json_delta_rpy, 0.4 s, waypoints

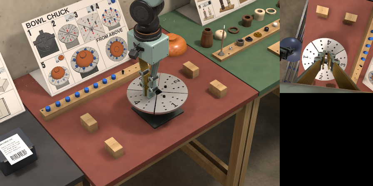R 570 383 120, 0 0 -100, 97 24 0, 8. Camera -531 977 1192, 67 -34 -65, -47 -88 -3

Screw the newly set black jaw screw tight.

{"arm": {"position": {"x": 0.6, "y": 0.0, "z": 0.0}, "rotation": {"roll": 0.2, "pitch": -0.4, "yaw": -38.4}}}
